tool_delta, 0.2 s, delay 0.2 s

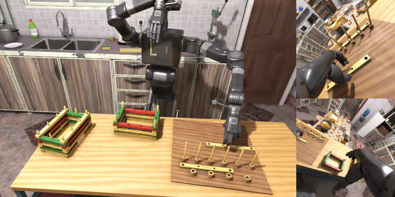R 63 304 1100, 0 100 0, -26 0 -97, 96, tips 15 -12 123, 21 106 124, 4 106 125, -13 107 122, -28 104 102. L 424 743 771, -1 100 0, 23 0 97, 34, tips 15 -22 124, 24 -71 125, 6 -71 125, -10 -40 66, -21 -39 59. Base. Camera 806, 1 54 84, 100 -2 0

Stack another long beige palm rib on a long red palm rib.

R500500500t500500500 L475496505500499489501t500500500i500501500m500500500r500500500l500500500 B500500500
